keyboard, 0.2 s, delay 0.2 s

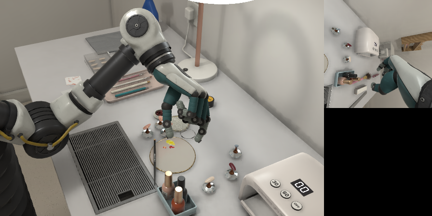R 43 472 530, -10 82 -57, 97 -5 -24, 25, tips 15 19 124, 15 75 126, 6 43 74, -10 40 66, -22 39 60. Camera 656, 0 61 79, 100 0 0

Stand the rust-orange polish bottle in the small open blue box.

esc
